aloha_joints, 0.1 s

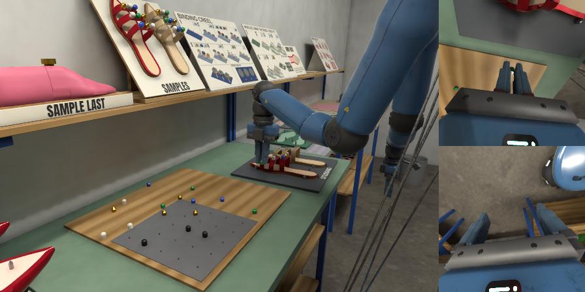R joints 86 0 70 0 -70 -86, 102 -538 680, 0 0 -100, 0 100 0, 94. L joints -28 15 94 0 -109 120, 471 8 914, 0 1 -100, -100 -4 0, 12. Torso joints 745. Base. Camera 82 894 1243, 51 -81 -28, -85 -53 0
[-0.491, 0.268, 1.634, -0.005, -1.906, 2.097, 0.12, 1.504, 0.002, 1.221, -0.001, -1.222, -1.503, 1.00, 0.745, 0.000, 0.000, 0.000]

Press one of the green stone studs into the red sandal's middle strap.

[-0.587, 0.351, 1.527, 0.000, -1.880, 2.194, 0.00, 1.504, 0.002, 1.220, 0.000, -1.223, -1.504, 1.00, 0.745, 0.000, 0.000, 0.000]
